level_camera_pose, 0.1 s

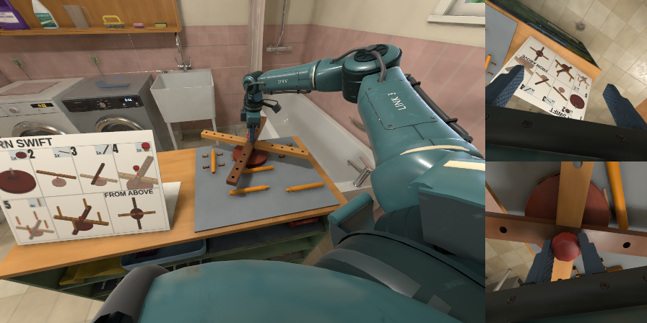R 35 382 554, -2 100 2, 3 2 -100, 34. L -351 4 93, 0 100 0, -87 0 -49, 110. Base. Head -29 43. Camera 495, 0 69 73, 100 0 0
R509595389498600502503502400034 L412501273500600500413500451110 B500500500 E500500

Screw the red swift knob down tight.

R509595389499600502502503400049
